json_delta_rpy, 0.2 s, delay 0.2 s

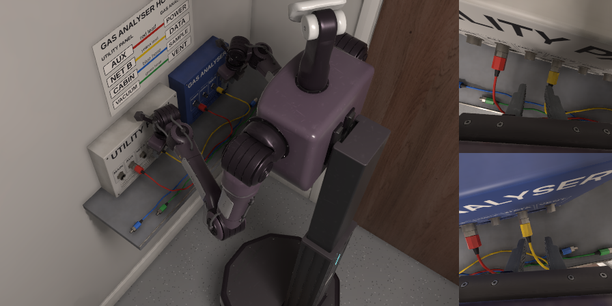R 496 -253 144, 24 -3 -97, -12 -99 0, 29. L 487 135 149, 24 4 -97, 19 -98 0, 29. Base. Camera -293 791 1531, 35 -47 -81, -79 -61 1

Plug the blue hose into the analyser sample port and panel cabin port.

{"right": {"position": {"x": -7.8, "y": -9.9, "z": 1.3}, "rotation": {"roll": 0.1, "pitch": -0.3, "yaw": -7.6}}, "left": {"position": {"x": -6.4, "y": 17.9, "z": 0.8}, "rotation": {"roll": 0.3, "pitch": 0.2, "yaw": 6.9}}}
